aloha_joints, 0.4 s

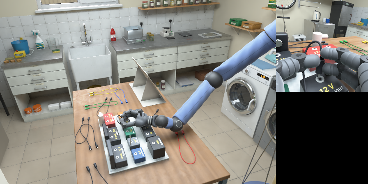R joints 36 22 -63 64 56 -37 126, 1052 -315 87, 89 -44 -11, -44 -90 7, 1, tips 0 -15 158, 15 6 160, -15 11 159. Torso joints 942. Base. Camera 1071 734 871, -11 -86 -50, -99 14 -3
[0.636, 0.380, -1.098, 1.113, 0.984, -0.643, 2.193, 0.01, 0.000, -0.015, 0.158, 0.015, 0.006, 0.160, -0.015, 0.011, 0.159, 0.942, 0.000, 0.000, 0.000]

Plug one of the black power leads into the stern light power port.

[0.637, 0.394, -1.101, 1.149, 0.995, -0.659, 2.173, 0.00, 0.000, -0.002, 0.151, 0.015, -0.004, 0.154, -0.015, 0.000, 0.154, 0.942, 0.000, 0.000, 0.001]
